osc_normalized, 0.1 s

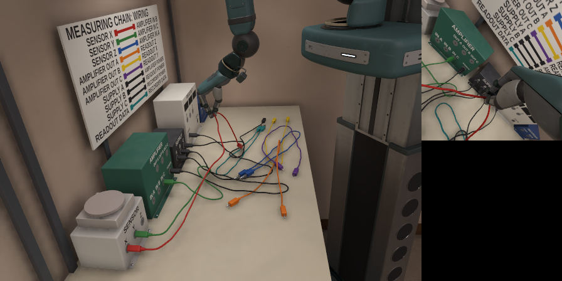R 351 -241 203, -7 -12 -99, 86 -51 0, 0, tips 14 43 124, 24 49 125, 6 47 125. Base. Camera 659 647 567, -28 -85 -44, -93 35 -9

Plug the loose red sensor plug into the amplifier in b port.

[0.007, -0.017, 0.077, 0.001, 0.005, -0.005, 1.00, 0.000, 0.000, 0.000, 0.000, 0.000, 0.000, 0.000, 0.000, 0.000, 0.000, 0.000, 0.000]
